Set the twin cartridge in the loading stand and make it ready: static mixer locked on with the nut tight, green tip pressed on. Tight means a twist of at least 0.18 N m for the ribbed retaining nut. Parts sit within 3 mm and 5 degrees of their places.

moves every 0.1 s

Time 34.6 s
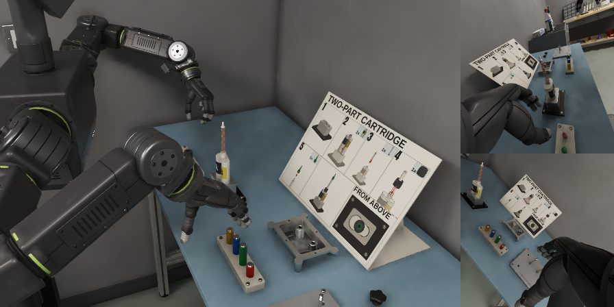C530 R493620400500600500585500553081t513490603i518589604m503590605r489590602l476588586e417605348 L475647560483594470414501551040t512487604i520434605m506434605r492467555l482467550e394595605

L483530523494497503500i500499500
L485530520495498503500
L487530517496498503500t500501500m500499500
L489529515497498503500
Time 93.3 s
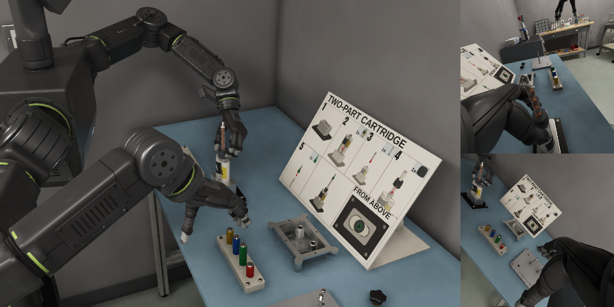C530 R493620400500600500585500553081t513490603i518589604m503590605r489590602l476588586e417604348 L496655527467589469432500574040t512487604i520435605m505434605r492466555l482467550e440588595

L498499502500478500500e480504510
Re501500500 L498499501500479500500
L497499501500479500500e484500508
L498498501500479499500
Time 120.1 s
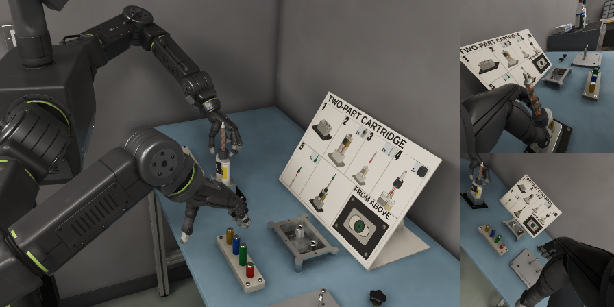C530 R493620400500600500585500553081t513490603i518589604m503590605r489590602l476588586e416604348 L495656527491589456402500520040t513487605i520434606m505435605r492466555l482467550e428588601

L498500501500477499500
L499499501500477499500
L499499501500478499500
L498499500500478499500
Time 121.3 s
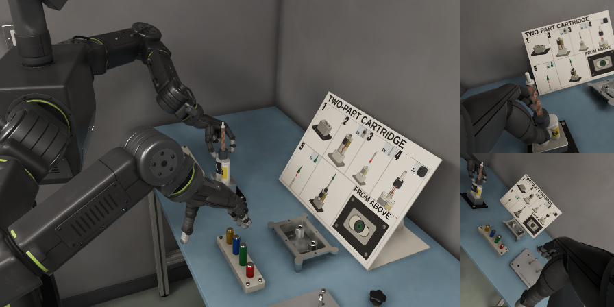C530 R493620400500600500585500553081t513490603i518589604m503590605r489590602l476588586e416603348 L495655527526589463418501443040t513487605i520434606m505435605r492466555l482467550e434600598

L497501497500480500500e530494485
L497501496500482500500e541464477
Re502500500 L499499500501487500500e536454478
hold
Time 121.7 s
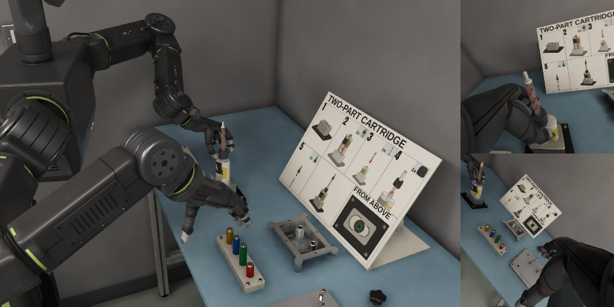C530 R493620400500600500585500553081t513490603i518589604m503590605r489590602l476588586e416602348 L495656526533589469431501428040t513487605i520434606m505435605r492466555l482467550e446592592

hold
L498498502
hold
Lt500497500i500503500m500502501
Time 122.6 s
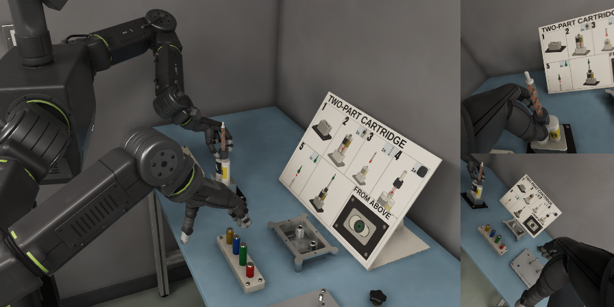C530 R493620400500600500585500553081t513490603i518589604m503590605r489590602l476588586e416604348 L495656527533589470431501427028t513480604i520440605m505439605r492467555l482467550e447589590

Lt500496500i500505500m500504500
Lm500504501
Lt500496500i500504500
Lt500501500i500499500m500505500
Lt500496499i500502499m500502499
Lt501489497i499506498m500504498r500500498l500500498
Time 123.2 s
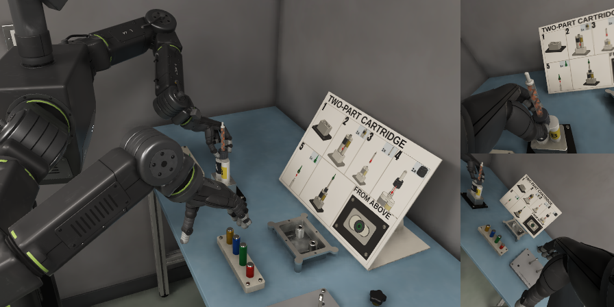C530 R493620400500600500585500553081t513490603i518589604m503590605r489590602l476588586e416604348 L495656527533589470431501427023t513479604i520443605m505443605r492466556l482467550e447589590

Lt501486497i499507499m500504498l501500498
Lt501487497m500505498r500500497
L499499500l501500498
Li499507498m500506498r500500498
Lr500500498l500500498
Lt501487496r500500498l500500498
Lr500500498
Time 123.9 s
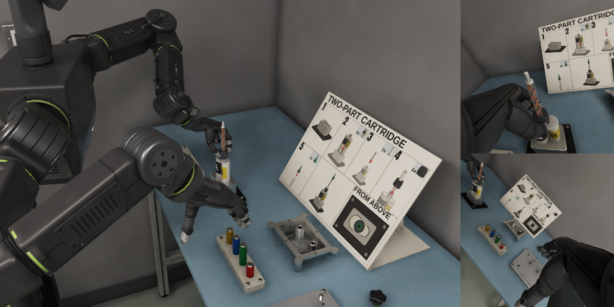C530 R493620400500600500585500553081t513490603i518589604m503590605r489590602l476588586e416604348 L495656527533589470431501427021t513477604i520444605m505443605r492467551l483467546e447589590

L499500501500507500500t501486496r500500498l500500498
L500500502500514500500i499507498r500500498
L500501502500520500500m500507498l500499498
L500501502499522500500t501485496i499508498r499499499
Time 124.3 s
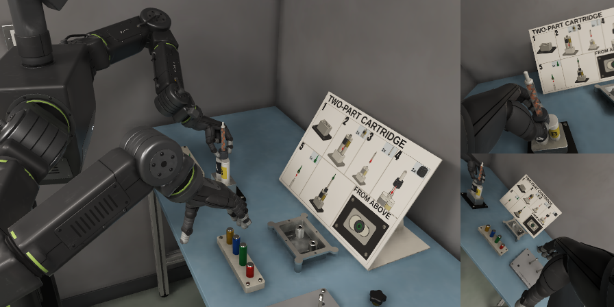C530 R493620400500600500585500553081t513490603i518589604m503590605r489590602l476588586e416604348 L495656527527590465420501440021t513477604i520444605m505444605r492467549l482467544e443589593

L500501502499523500500t501483495m500508497
L500501502500523500500m500507497l500499499
L500500501500523500500r500499499
L501500501500523500500
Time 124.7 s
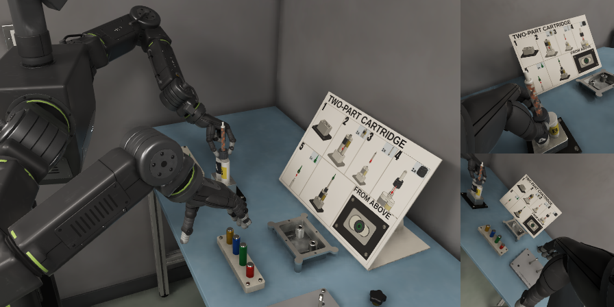C530 R493620400500600500585500553081t513490603i518589604m503590605r489590602l476588586e416604348 L495656527516590459407501464021t513477604i520444605m505444604r492465548l482465543e434588598

L500500501499523500500
L501501501499523500500
L500500500500523500500
L500500500500522500500
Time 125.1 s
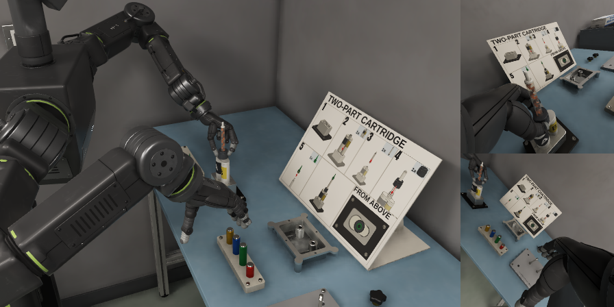C530 R493620400500600500585500553081t513490603i518589604m503590605r489590602l476588586e416604348 L495656527504589456400500492021t514477604i520444605m505443604r492465547l482465543e430586600

L500500500500522500500
L501501500500522500500
L500501500500523500500
L500500500500523500500
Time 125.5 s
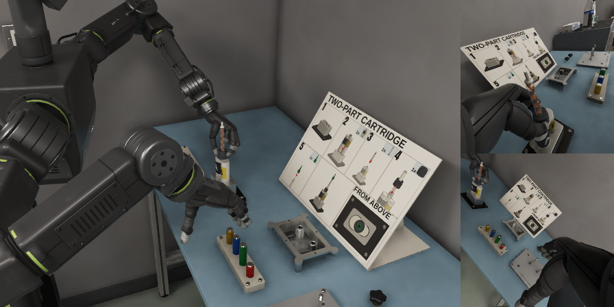C530 R493620400500600500585500553081t513490603i518589604m503590605r489590602l476588586e416604348 L495656527491589456402500520021t514477604i520444605m505443604r492465547l482465543e433579597

L501500500500522500500
L502501500500522500500
L501501499500523500500
L499500499499523500500t499484495i499509498r500499499
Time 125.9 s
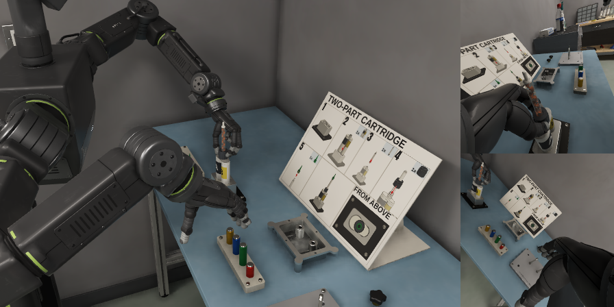C530 R493620400500600500585500553081t513490603i518589604m503590605r489590602l476588586e416604348 L496656527480590461411500545020t514477604i520444605m505444604r492465547l482465543e434583598

L499501498499523500500
L499501498499523501500
L499501498499524501500
L499501498499524501500
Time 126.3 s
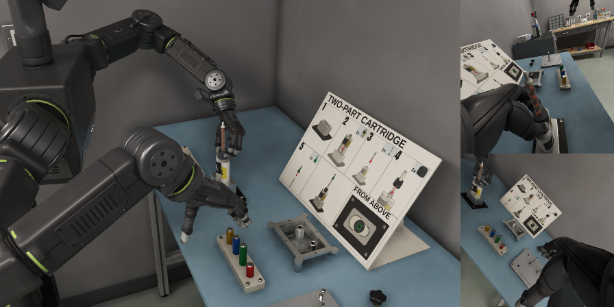C530 R493620400500600500585500553081t513490603i518589604m503590605r489590602l476588586e416604348 L496656527471590466424501565020t513477604i521444605m505444604r492464547l482465543e436590597

L499501498500523500500
L499500498500523500500
L499501498500523500500
L499501497500523501500
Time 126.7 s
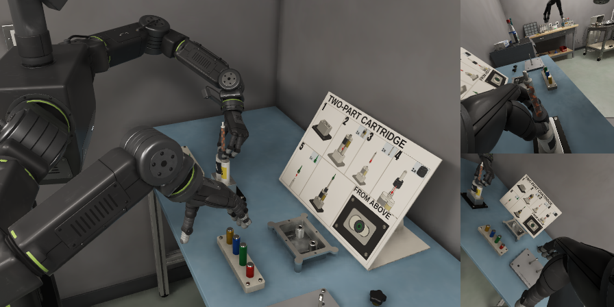C530 R493620400500600500585500553081t513490603i518589604m503590605r489590602l476588586e416604348 L496656527462590476448501586020t513477604i521444605m505444604r492464547l482465543e442594594

L499500498500523501500
L498500498500523501500
L498501498500524500500m500506499
L498501497500524500500
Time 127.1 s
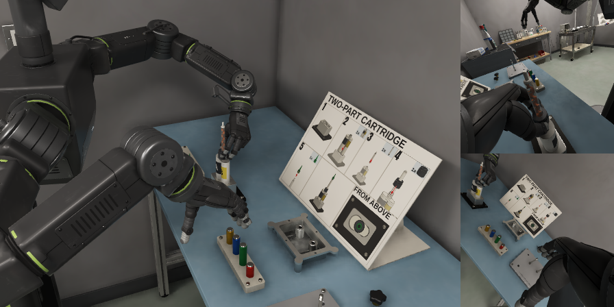C530 R493620400500600500585500553081t513490603i518589604m503590605r489590602l476588586e416604348 L496656527457590487474501597020t513477604i521445605m505444605r492464547l482465543e449596589

L498500497500523500500
L498500497501523501500
L498501498501523501500
L497501498501523501500
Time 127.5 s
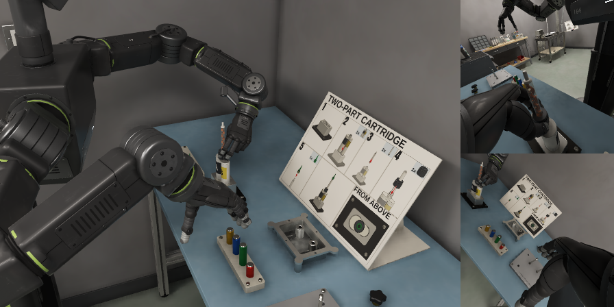C530 R493620400500600500585500553081t513490603i518589604m503590605r489590602l476588586e416604348 L496656526455589500502501600020t513477604i521445605m505444605r492464547l482465543e456597583

L497501497500523500500
L497500497500524500500
L497500498500524501500
L497500498501522501500
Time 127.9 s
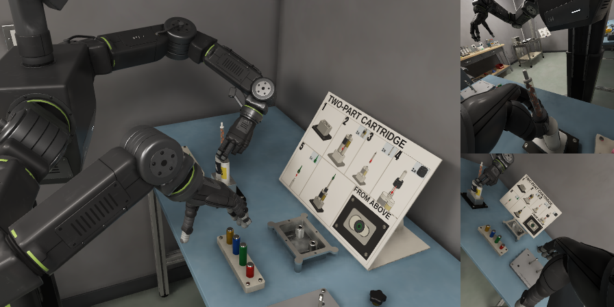C530 R493620401500600500585500553081t513490603i518589604m503590605r489590602l476588586e416604348 L496656526457589512530502595020t513478604i520445605m505444605r492464547l482465543e463591574

L498500499501516500500
L498500500
hold
hold
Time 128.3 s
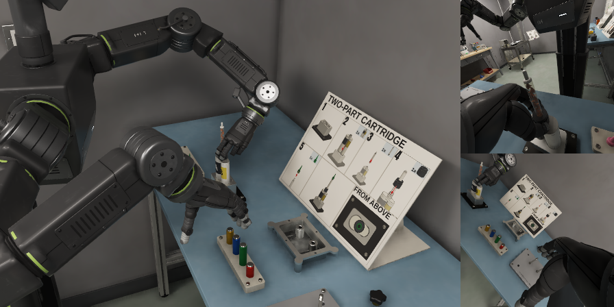C530 R493620400500600500585500553081t513490603i518589604m503590605r489590602l476588586e416604348 L496656526459590516539501592020t513478604i520445605m505444605r492464547l482465543e468583566

hold
Lt499486496i499506498m500504499e504491490
Lt500495499i499502500m500502500
Lt500501500i500499500m500499500
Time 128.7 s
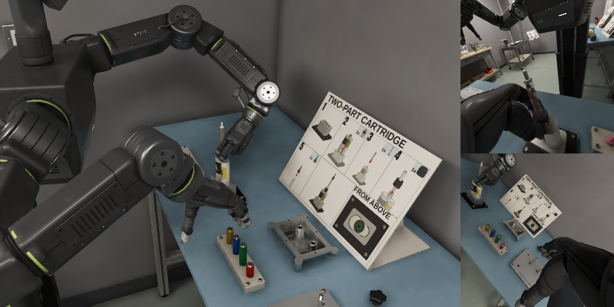C530 R493620400500600500585500553081t513490603i518589604m503590605r489590602l476588586e416604348 L496656526459590517539501592022t513478604i520444606m505444605r492464547l482465543e468580564

Lt500501500i500499500m500499500
Lt500501500i500498500m500498500
Lt500502500i500498500m500497500
Lt500505500i500494500m500495500r500500501l500500501
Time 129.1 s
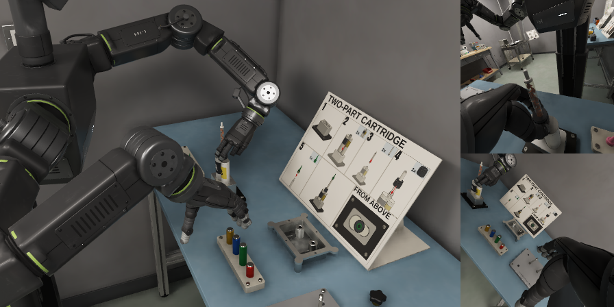C530 R493620400500600500585500553081t513490603i518589604m503590605r489590602l476588586e416604348 L496656526459589517539501592026t513481604i520443606m505442605r492464547l482465543e469580564

Lt500508500i500492500m500493500r500500503l500501503
Lt500506500r500501503
Lt500503500r500501505l500501505
Ll500500503
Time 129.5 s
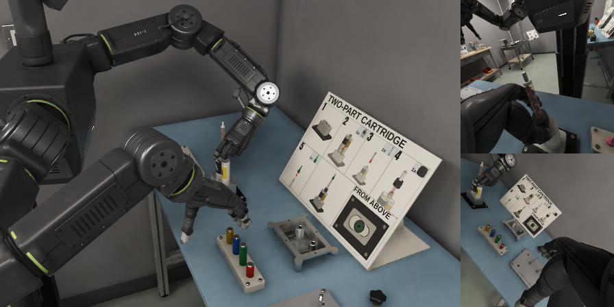C530 R493620400500600500585500553081t513490603i518589604m503590605r489590602l476588586e416604348 L496656526458589517540501592040t513487604i520435606m505435605r492466551l482467547e469580564

Lr500500503l500500503
L499499501500499500500t500499500
L499499501500493500500r500501503l501501502e496504507
Re501499500 L499499501500486500500e491506516
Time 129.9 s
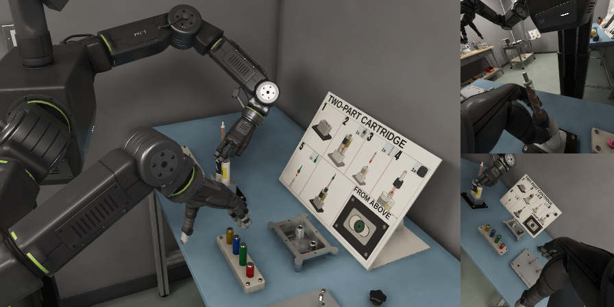C530 R493620400500600500585500553081t513490603i518589604m503590605r489590602l476588586e416604348 L496656526458589515535501594039t513487604i520435606m505435605r492466555l482467550e468580565

L499500502500481500500e487508523
L499499503500479500500e486508526
L499500503500478500500e484509526
L500499503500478500500e483509526
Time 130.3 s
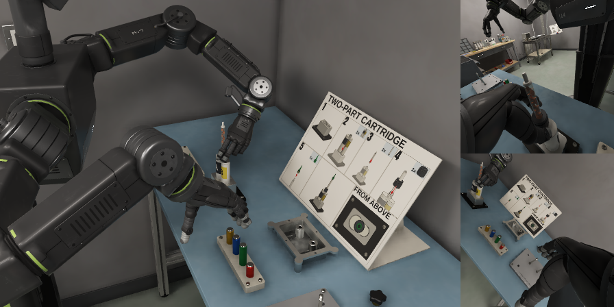C530 R493620400500600500585500553081t513490603i518589604m503590605r489590602l476588586e416603348 L496656526455589504510500599039t513487604i520435606m505435605r492467556l482467550e463583573

Re502502500 L499500502500478500500
L499499502499479500500e481509524
Re502502500 L499499502499479499500e479510523
L499498502499478499500
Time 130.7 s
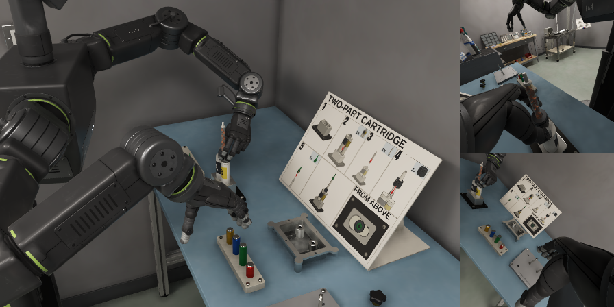C530 R493620400500600500585500553081t513490603i518589604m503590605r489590602l476588586e416603348 L496656526456589492484501599039t513487604i520435606m505435605r492467556l482467550e456585582

L499500502500478500500e478509521
L499499502500479500500
L499499502500479500500e478510519
L498499502500479500500
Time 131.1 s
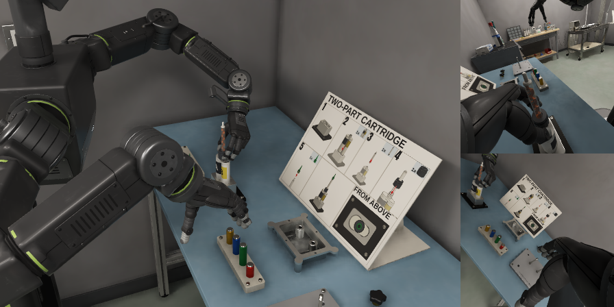C530 R493620400500600500585500553081t513490603i518589604m503590605r489590602l476588586e416604348 L496656526458589483462500592039t513487604i520435606m505435605r492467556l482467550e449588589

L498499502499478500500e477509517
L498499502499478500500
L498499502499478500500e479505514
Re501499500 L498498502500479499500
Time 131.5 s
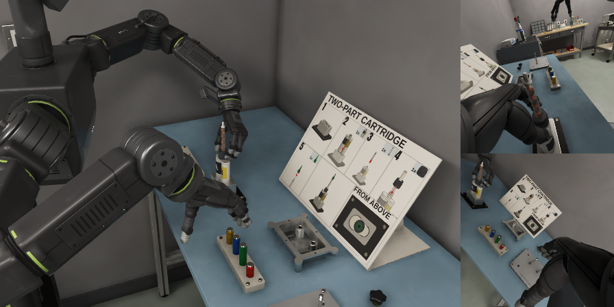C530 R493620400500600500585500553081t513490603i518589604m503590605r489590602l476588586e416604348 L496656527465589471436500577039t513487604i520435606m505435605r492467556l482467550e441590595

L498500502500479499500
L498500501500479500500
L499499501500478500500e485496507
L498499501500478500500e486496507
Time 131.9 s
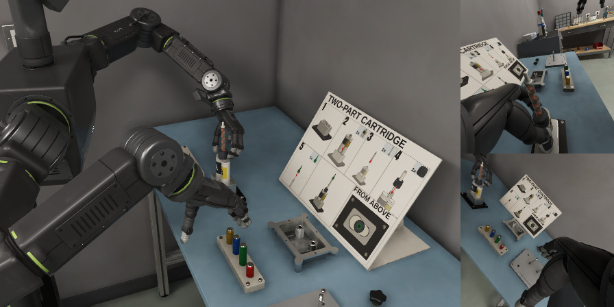C530 R493620400500600500585500553081t513490603i518589604m503590605r489590602l476588586e417604348 L496656527475589463418500557039t513487604i520435606m505435605r492467556l482467550e435589598

Re500498500 L497499501500479500500e487497506
L497498501500479500500e489495504
L497500501500479500500e490498504
L498499500500479500500
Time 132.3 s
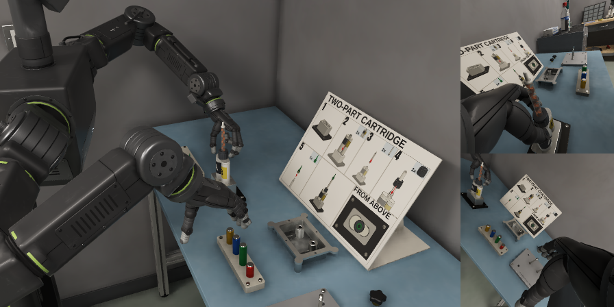C530 R493620400500600500585500553081t513490603i518589604m503590605r489590602l476588586e417604348 L496656527485589458406500534039t513487604i520435606m505435605r492467556l482467550e430588600

L497499499500479500500e489509505
L497500500500478500500
L498499501500478499500
L499498501500478499500
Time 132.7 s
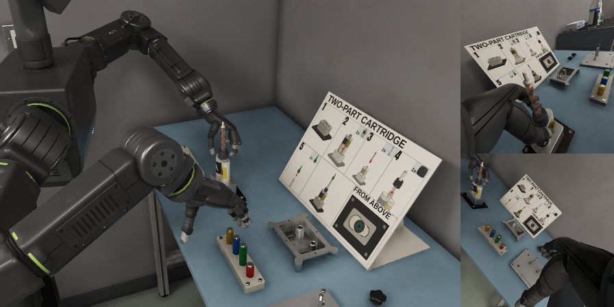C530 R493620400500600500585500553081t513490603i518589604m503590605r489590602l476588586e417605348 L495656527496590456400500509039t513487604i520435606m505435605r492467556l482467550e426592601

L499499501500478499500
L498499500499478500500
L498500500499478500500
L498500500500478500500
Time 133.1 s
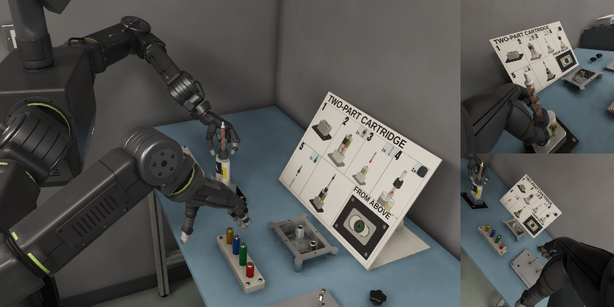C530 R493620400500600500585500553081t513490603i518589604m503590605r489590602l476588586e417605348 L495656527507589456401500485039t513487604i520435606m505435605r492467556l482467550e426596602

L498500500500478499500
L498500499500478499500
L497499499500478500500
L497499500500479500500
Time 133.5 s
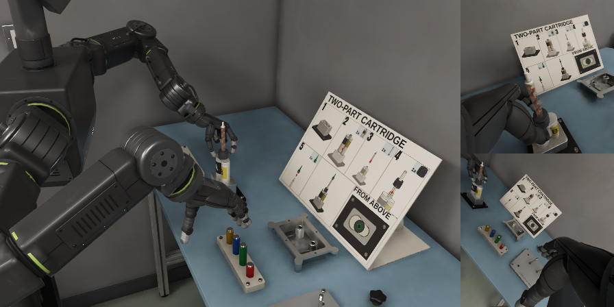C530 R493620400500600500585500553081t513490603i518589604m503590605r489590602l476588586e417605348 L495656527519589459409500459039t513487604i520435606m505435605r492467556l482467550e430599600

L498499500500479500500
L498500499500479500500
L498500498500479500500e527499486
L497501495500481500500e540470477
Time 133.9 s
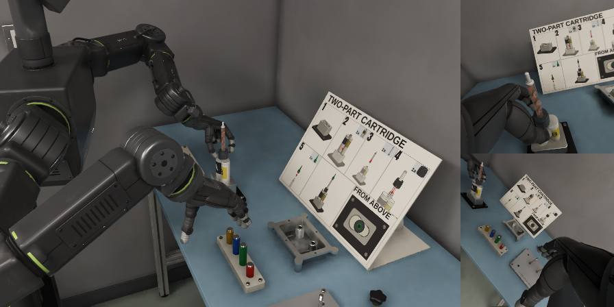C530 R493620400500600500585500553081t513490603i518589604m503590605r489590602l476588586e417604348 L495656527530589466424500435039t513487604i520435606m505435605r492467556l482467550e437601596

Re499497500 L498500498501485500500e539454476
L499499502
L499499504501496500500e510482492
Re502501500
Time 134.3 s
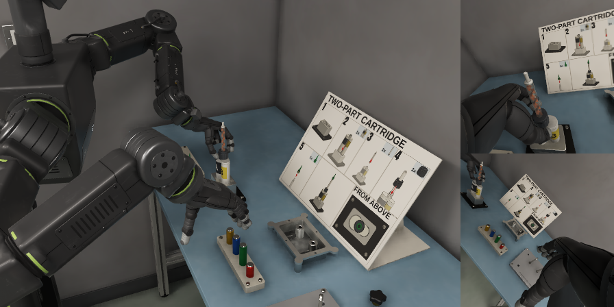C530 R493620400500600500585500553081t513490603i518589604m503590605r489590602l476588586e416603348 L495656527533589470431501427039t513487604i520435606m505435605r492467556l482467550e447589591

hold
hold
Li499501500
Lt500498500i499502500m500501500
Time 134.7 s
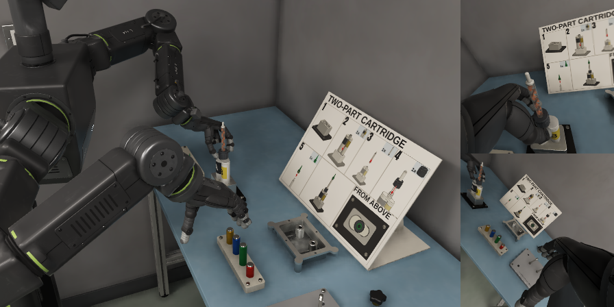C530 R493620400500600500585500553081t513490603i518589604m503590605r489590602l476588586e416604348 L495656527533589470432501427039t513487604i520435606m505435605r492467556l482467550e447589590

Lt500493499i499504499m500503499r500500499l500500499
Lt500498500i500503500m500503500r500499500l500499500
Lt500496500i500503500
L499499500t500492499i500505500m500504500r500500498l500500498
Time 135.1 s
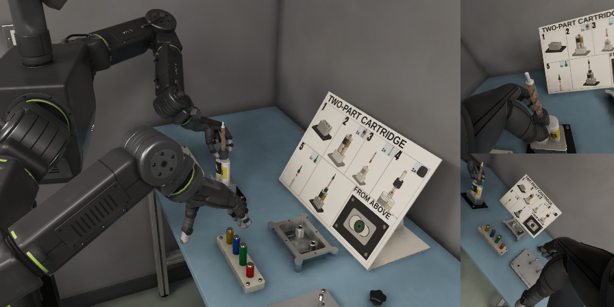C530 R493620400500600500585500553081t513490603i518589604m503590605r489590602l476588586e416604348 L495656527533589470431501427031t513482604i520439605m505438605r492466555l482467550e447589590

Lt500497500m500504500r500501500l500501500
Lt499497500i500505500m500505500
Lt500503500i501500500m500504500r500500501l500500501
Lm500505500
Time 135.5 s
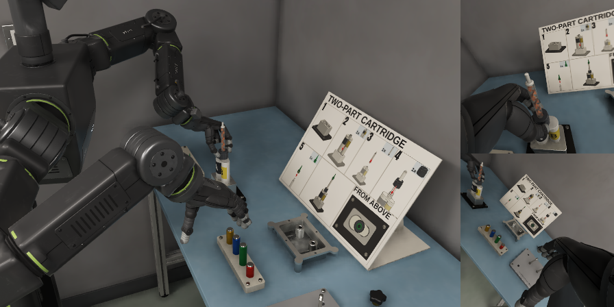C530 R493620400500600500585500553081t513490603i518589604m503590605r489590602l476588586e416604348 L495655527533589470431501427025t513480604i520442605m505443605r492467555l482468550e447589590

Lt500502500i500499500m500505500
Lt500496500i499502500m500501500
Lt501491499i499505499m500502499r500500498l500500498
hold
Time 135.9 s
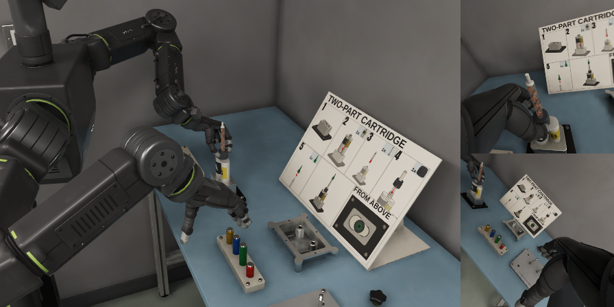C530 R493620400500600500585500553081t513490603i518589604m503590605r489590602l476588586e416604348 L495655527533589470431501427023t513479604i520443605m505444605r492466554l482467549e447589590

Lt500492499i500505499m500505498r500500497l501500498
L499500501500505500500t500490498i500506499m500506498l501499498
L499500502500512500500t501489497m500507497r500500498
L500501502500519500500r500500498l500500498
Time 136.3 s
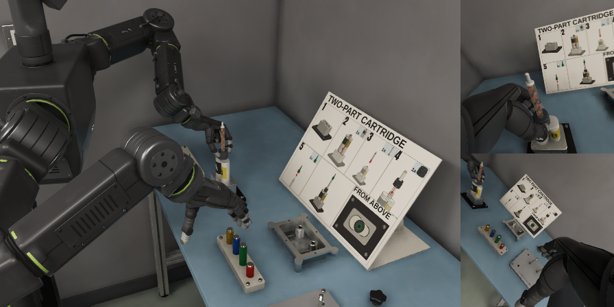C530 R493620400500600500585500553081t513490603i518589604m503590605r489590602l476588586e416604348 L495656527531589468428501431021t513479604i520444605m505445605r492466552l483467547e445589592

L500501502500522500500t500488497i499507498r500500498l500500498
L500500502500523500500t500487497r500500498
L500500501500523500500t500485496i499508498m499507498r500500498l500500498
L500500501500523500500t500483496i498509498m499508498r500499498l500499498
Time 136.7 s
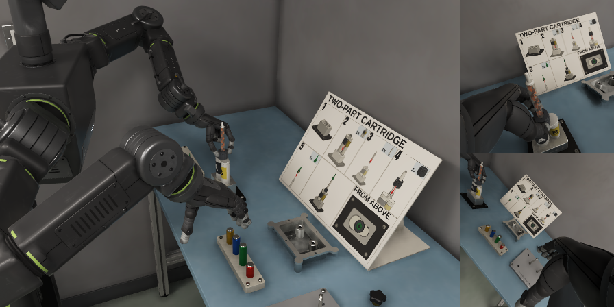C530 R493620400500600500585500553081t513490603i518589604m503590605r489590602l476588586e416604348 L495656527520590460410501456021t514478604i520444605m505445605r492466549l482467544e437588597

L500500501500523500500t500482495
L500501501499522500500i498510497m500508497
L500501501499522500500t499483495r499499499l500499499
L500500500499523500500
